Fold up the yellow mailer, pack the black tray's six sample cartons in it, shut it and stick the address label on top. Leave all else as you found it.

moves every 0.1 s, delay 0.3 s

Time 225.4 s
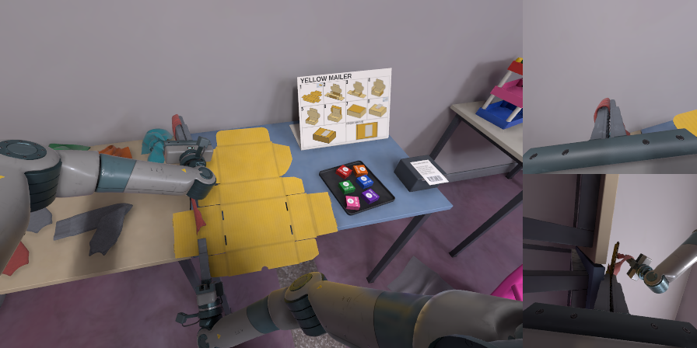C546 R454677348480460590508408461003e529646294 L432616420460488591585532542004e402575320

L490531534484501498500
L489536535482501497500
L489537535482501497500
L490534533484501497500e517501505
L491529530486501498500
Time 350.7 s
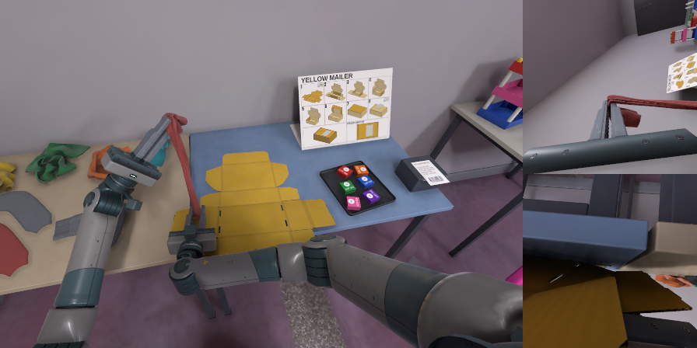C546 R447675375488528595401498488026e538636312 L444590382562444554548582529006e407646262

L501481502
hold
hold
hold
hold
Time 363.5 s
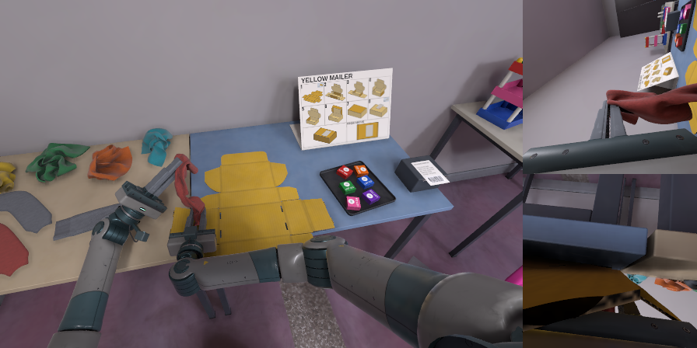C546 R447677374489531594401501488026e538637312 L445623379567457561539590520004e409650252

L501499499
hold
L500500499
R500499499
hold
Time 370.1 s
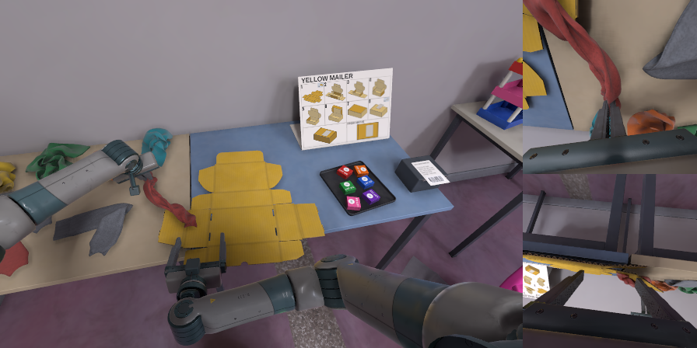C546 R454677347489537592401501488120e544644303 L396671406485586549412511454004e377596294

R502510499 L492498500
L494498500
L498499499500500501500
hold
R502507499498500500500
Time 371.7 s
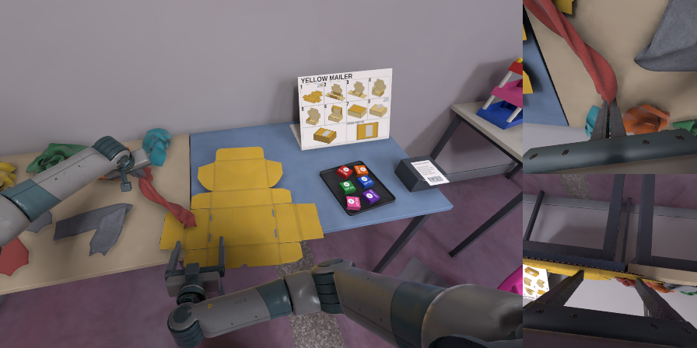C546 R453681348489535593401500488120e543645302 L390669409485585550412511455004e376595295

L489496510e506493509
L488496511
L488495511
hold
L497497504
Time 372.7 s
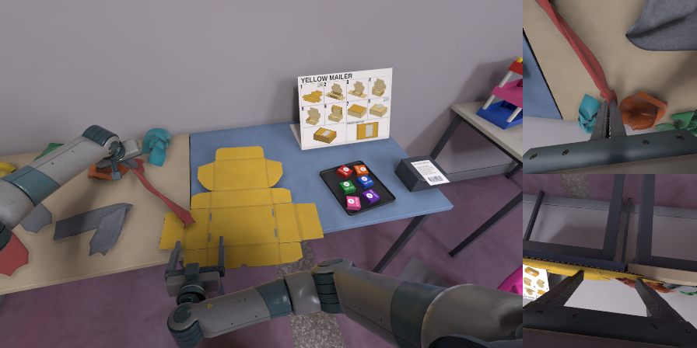C546 R453680348489535593401500488120e543645302 L382666417485585550412511455004e379591300

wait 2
L494500500
L488501499
L483501497
L481500496
L480498495
L480497494
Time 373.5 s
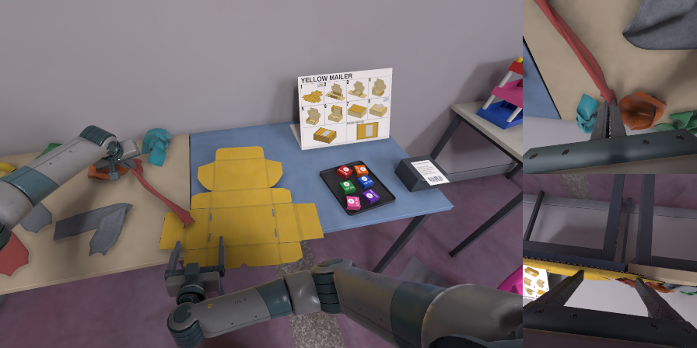C546 R453680348489535593401500488120e543645302 L378667417485585550412511455004e379591299

L481496495
L483496497
L484496499
L484496500
L484496500
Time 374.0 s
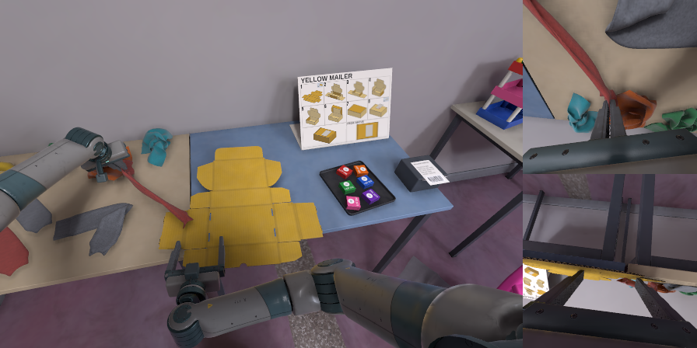C546 R453680348488535593401501487121e543645302 L371666414485585550412511455004e376591297

L483496500
hold
R504507500 L492497500
hold
hold
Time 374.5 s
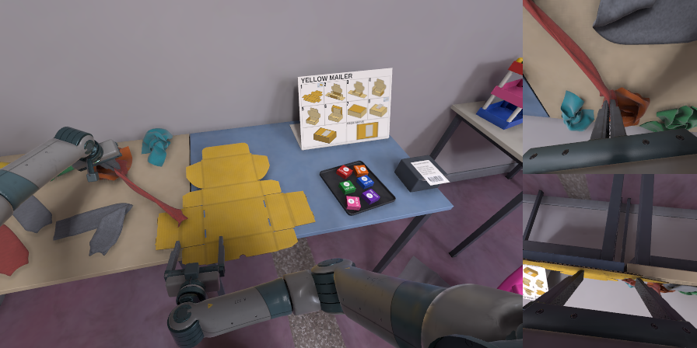C546 R453680348488535593401500487121e543645302 L366665414485585550412512455004e375590296

L497498500
hold
hold
hold
hold
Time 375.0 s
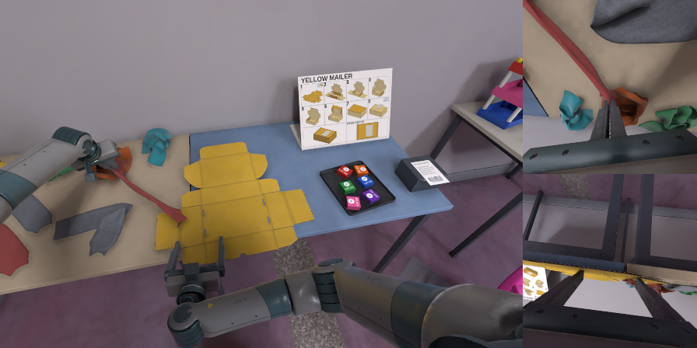C546 R453680348488535593401500487121e543645302 L365665414485585550412511455004e375590296

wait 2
L501500498499496512500
L505502496498492524500
L507501498496491533500
L505498499493493535500e544501533
L503494499490503532500
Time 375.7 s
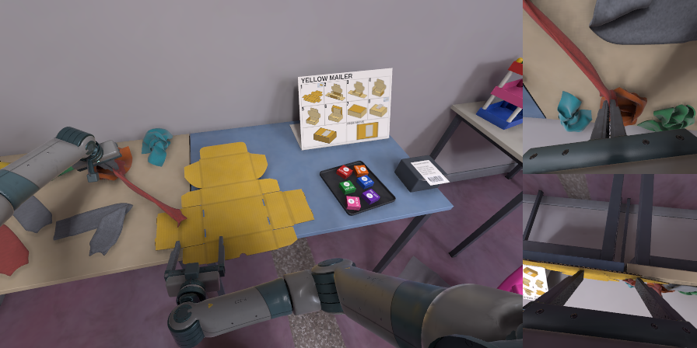C546 R453680348488535593401500487121e544645302 L366666414479585549412505453004e375590297

L504492497487514527500
L503493495484521521500
L503496495481524517500
L503499496480525516500
L504500497480525516500
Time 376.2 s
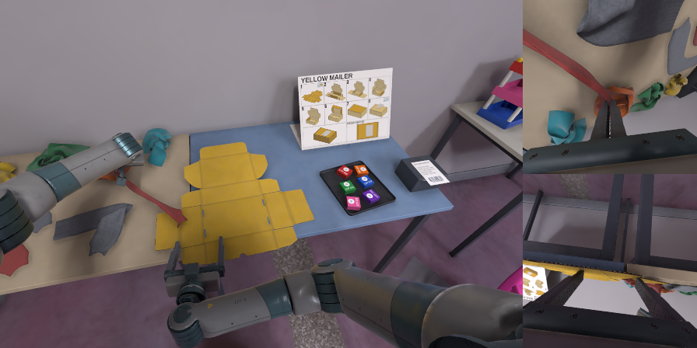C546 R452681348488535593401500487121e543645302 L368665412444572540418460459004e386590305

L504500497480525516500
L503500497480525515500e501489505
L503500497479525515500
L502499497479526515500
L503500497479526515500
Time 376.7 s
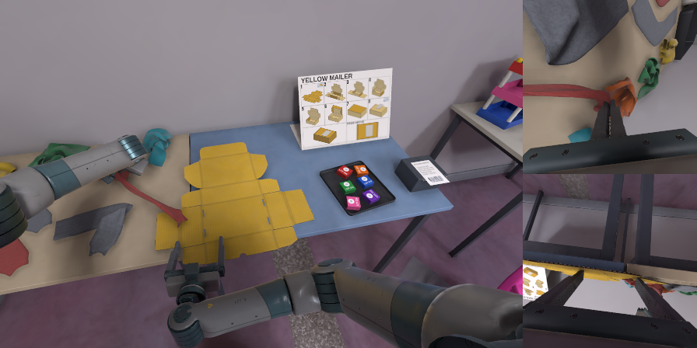C546 R453681348488535593401500487121e543645302 L370666411442571540425434510004e386586307

L503500497480526515500
L503499497480525516500
L503499497480525516500
L503500497479525515500
L503500497479525515500
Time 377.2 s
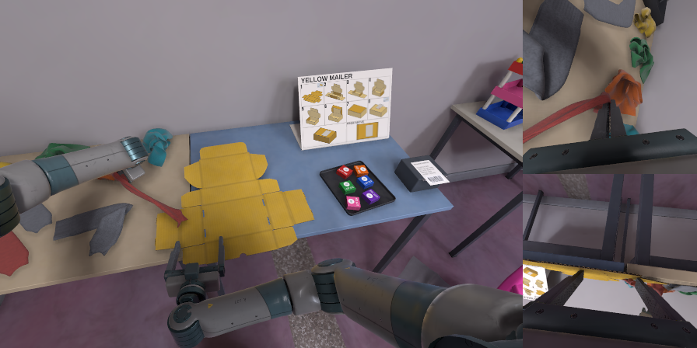C546 R453681348488535593401500487121e543645302 L372666409442571540454431556004e386582308

L504500497479526515500e505489507
L504500497479526515500
L503499498480526515500
L503500497480525515500
L503500497480525516500
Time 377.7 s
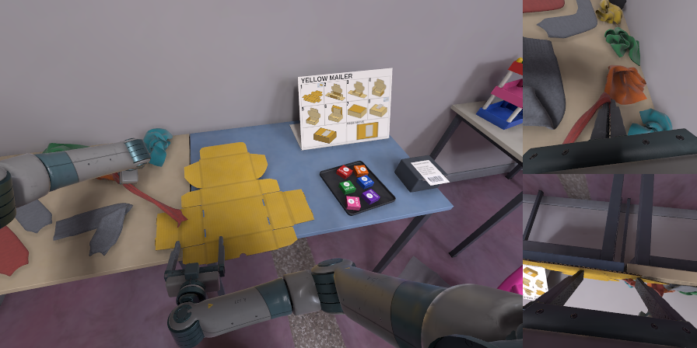C546 R453681348488535593401500487121e543645302 L374667408442571540496448585004e387578310

L503499497479525516500
L503499497479526515500
L503499497479526515500
L503499497479526515500
L503499497479525515500
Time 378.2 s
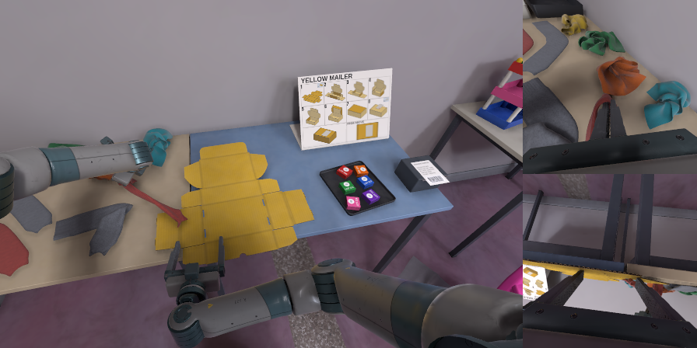C546 R453681348488535593401500487121e543645302 L375667407441570541534476591004e388575312

L502500497479525515500e502499501
L502500497481524514500
L500499498486517510500
L499498499493509506500
hold
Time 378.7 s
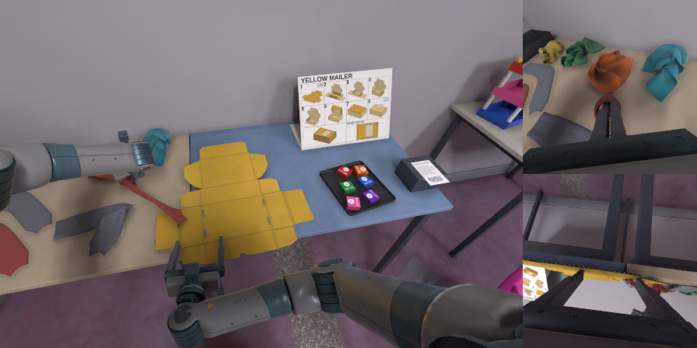C546 R453681348488535593401500487121e543645302 L377667406442570541568514572004e389571313

hold
hold
L500500498493510509500e502503499
L502500497486520516500e502507500
L504501496481526520500e501510499
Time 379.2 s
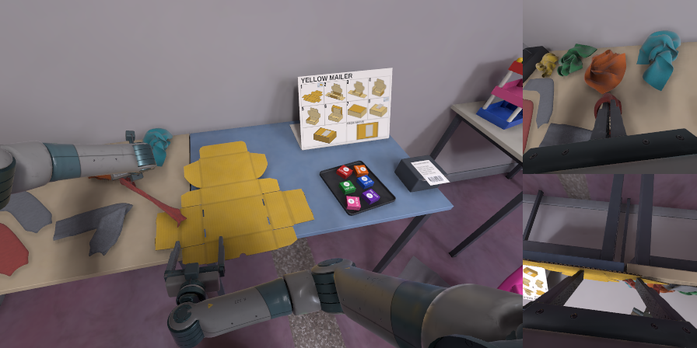C546 R453680348488535593401500487121e543645302 L377667405441570541574525563004e389571313

L504500496478528520500e500505499
L503500495476528519500e500504500
L503500496475528518500e500501500
L503500496475527518500e501499500
L503500496475527518500e500501499
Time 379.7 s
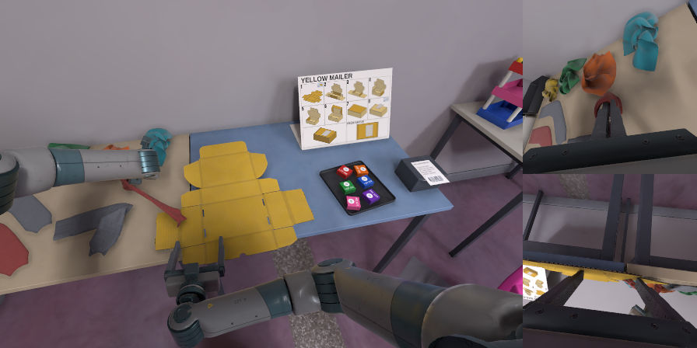C546 R453681348488535593401500487121e543645302 L379668404439566544579557524004e390573313

L504499497475528518500e502500502
L504500496475528518500e504496504
L504500497475528518500
L504501496475528518500
L504500496475527518500
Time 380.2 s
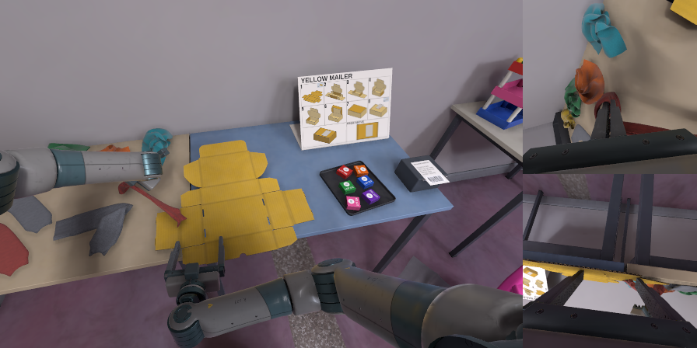C546 R453680348488535593401500487121e543645302 L381668402439566544559575469004e390572314

L504501496476526517500e517481511
L502499498483518512500e516483510
L501498499
hold
hold
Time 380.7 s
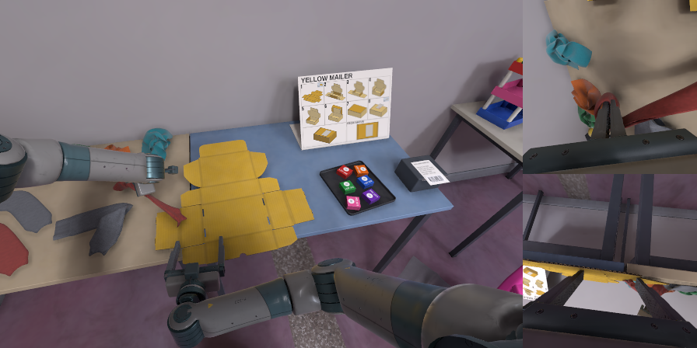C546 R453681348488535593401500487121e543645302 L384669401440566545520567428004e395566317

hold
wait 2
L500496499503503499500
L502493498508504498500
L504488497517507496500e467500482
L506483496525510493500e452507471
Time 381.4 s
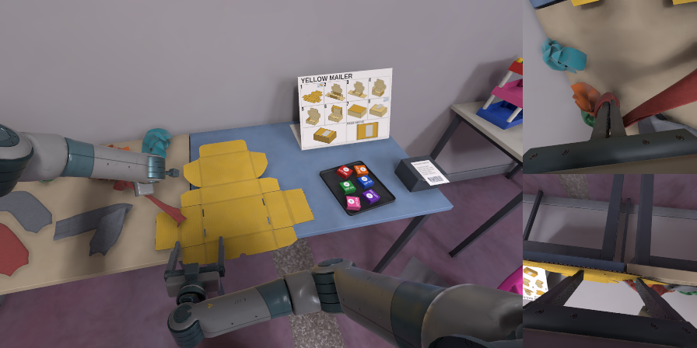C546 R453681348488535593401500487121e543645302 L384669401440567544518565426004e396565318

L507478495530513491500e446515464
L509474495533514490500e445526456
L512471495534516491500e448536450
L515469493533519492500e454539449
L518467491532523495500
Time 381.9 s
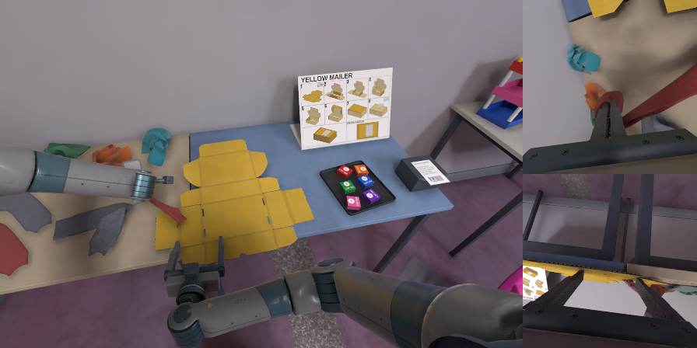C546 R453680348488535593401500487121e543645302 L386664400450556566517581444004e382565309

L524465489530526498500e469529456
L527464488529527500500e475528459
L528465486528528501500e481522466
L530468483527528503500e490517478
L534471480527528506500e497513489
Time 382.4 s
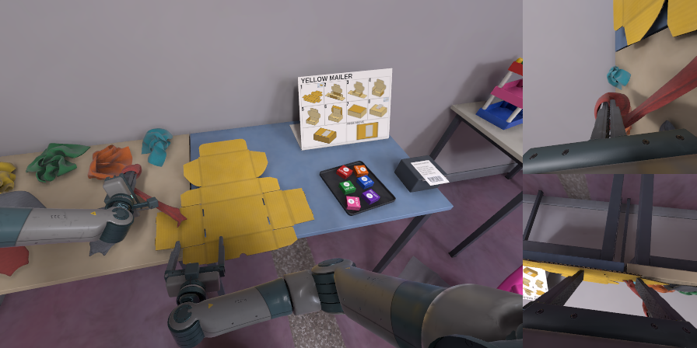C546 R453681348488535593401500487121e544645302 L394650397482517597516598486004e362582286

L539474475526527509500e502513496
L541476471526526512500e503516495
L542478469525525513500e505515498
L541479468525524513500e509512505
L540481470524523513500e511509510
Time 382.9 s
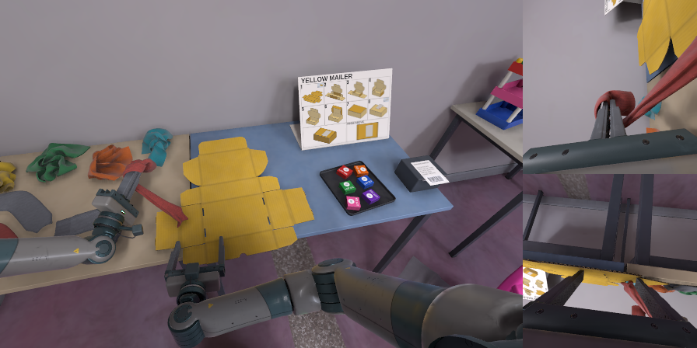C546 R453680348488535593401500487121e544645302 L408637389522478595509597521004e360588280

L536483472522521512500e510510508
L528486478518517509500e509508507
L520490484512512506500
L512494491507507503500
L506496496503503502500
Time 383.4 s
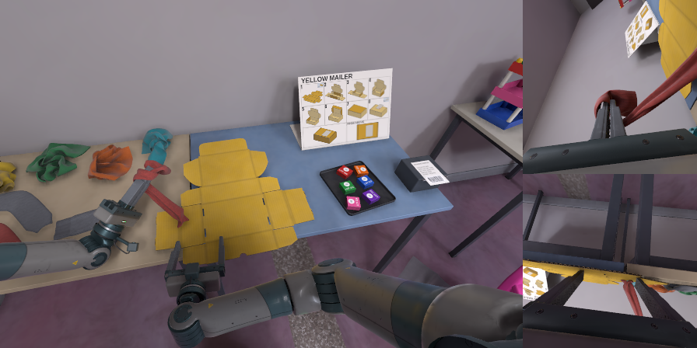C546 R453681348488535593401500487121e544645302 L424629377554457573503587549004e362592281

hold
hold
hold
hold
R499503497498499499489 L507501501499504503500
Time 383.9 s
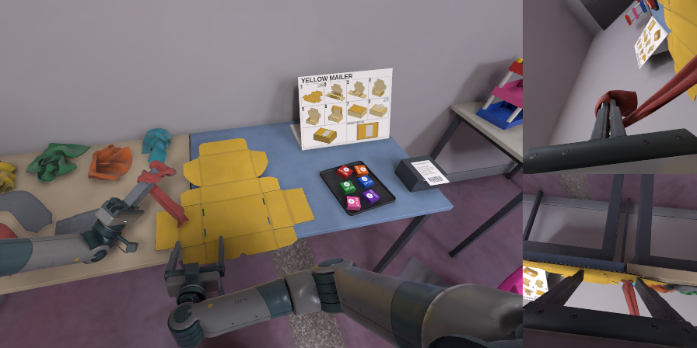C546 R453681348488535593401500487121e544645302 L429627373564453561505581558004e364593283

R493498495498497499500 L513503502498509506500
R489492493499495500500 L517504503498512508500e506494511
R483485493500493501466 L518504503497513509500e506496511
R480483498502493501500 L517506502497513509500
R477484506503495501500 L517506501497513509500
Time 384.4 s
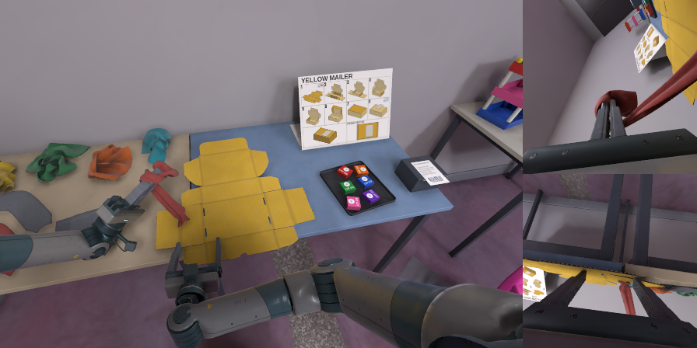C546 R452680346486536592401501485110e543645302 L431628374569457558505583556004e364592284

R474486518504497501500 L518507501497514509500
R472487529504499501500 L517507501497513508500
R476492536 L512504501498509506500
R481496538
R488499539
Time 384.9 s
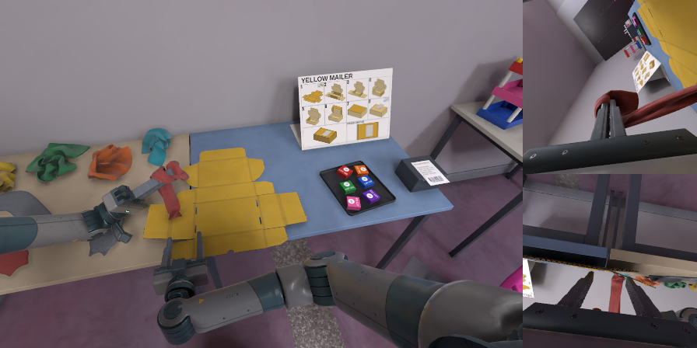C546 R441674349479533592403501477076e539642305 L439631375585469543505586551004e368588290

R491500538 L502498498500500500500
R494505532e492489512 L501494498
R496510524e493492507 L501489499
R498513514e494496502 L501486499e494498495
R500514506 L501485498e493499494
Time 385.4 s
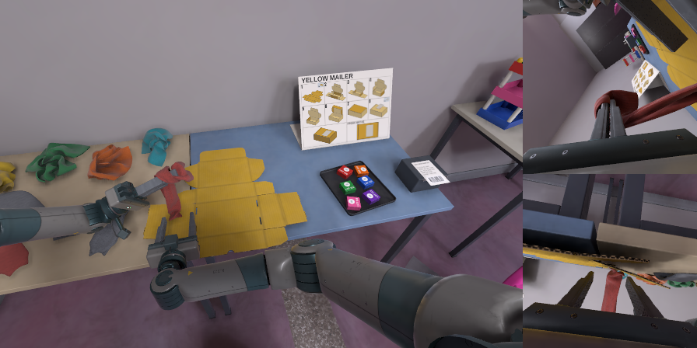C546 R433674368479531593403501478076e531635310 L441631375588473539505587549004e369586292

R501510501 L501489498
R501505499500499500500
hold
hold
hold
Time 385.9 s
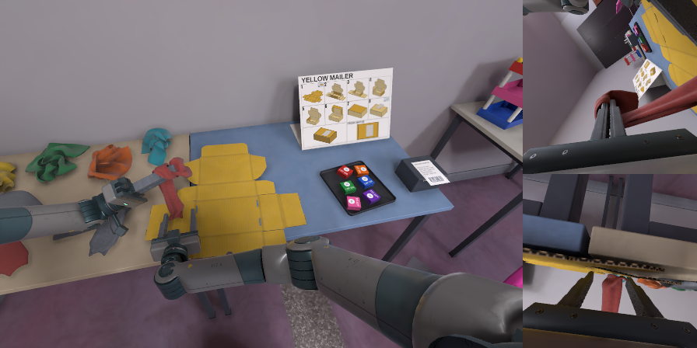C546 R432678372478531593403501477076e529635310 L441627375588473539505587549004e367584290

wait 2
L501505499
L500512499
R502498499 L498519502
R501495500 L493521507
R498490502 L485517514
